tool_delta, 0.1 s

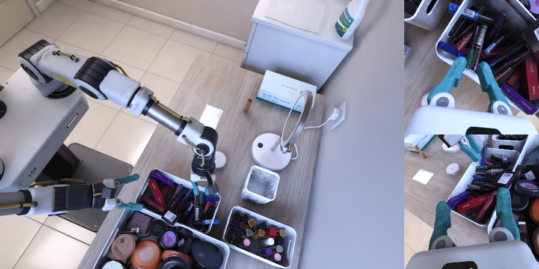R -133 697 184, 86 46 23, 26 0 -97, 72. L 56 754 209, 3 90 -43, -100 2 -2, 17. Camera 1640, 7 88 47, 100 -7 0

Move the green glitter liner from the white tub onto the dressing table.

R500500500 L499503509501496499503
